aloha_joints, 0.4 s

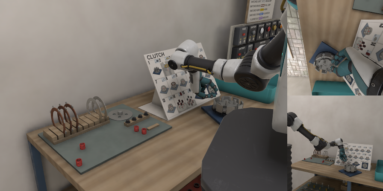R joints 21 44 63 16 -102 -59, 285 -658 118, -68 -58 -44, 38 24 -90, 8, tips 15 36 124, 24 58 125, 6 59 125, -10 40 65, -21 39 59. Torso joints 439. Base. Camera 84 389 512, 42 -83 -37, -89 -46 -1
[0.364, 0.761, 1.095, 0.271, -1.776, -1.032, 0.08, 0.015, 0.036, 0.124, 0.024, 0.058, 0.125, 0.006, 0.059, 0.125, -0.010, 0.040, 0.065, -0.021, 0.039, 0.059, 0.439, 0.000, 0.000, 0.000]

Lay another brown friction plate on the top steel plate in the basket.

[0.357, 0.724, 1.201, 0.295, -1.809, -1.043, 0.12, 0.015, 0.034, 0.125, 0.024, 0.060, 0.125, 0.006, 0.060, 0.125, -0.010, 0.040, 0.065, -0.021, 0.039, 0.059, 0.439, 0.000, 0.000, 0.000]
